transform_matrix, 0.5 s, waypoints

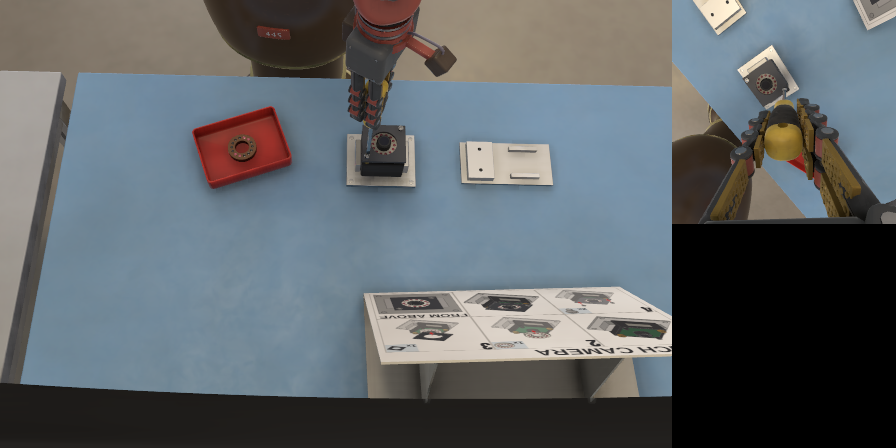R 449 202 237, 0 0 -100, 91 -41 0, 30. Base. Camera 934 202 1029, -35 -3 -94, -13 99 1
matrix: 0.407 0.913 -0.001 0.449 0.913 -0.407 0.002 0.202 0.001 -0.002 -1.000 0.237; gripper: 0.030
base: 0.000 0.000 0.000

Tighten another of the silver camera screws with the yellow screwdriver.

matrix: -0.678 0.735 -0.002 0.449 0.735 0.678 -0.003 0.201 -0.001 -0.004 -1.000 0.239; gripper: 0.000
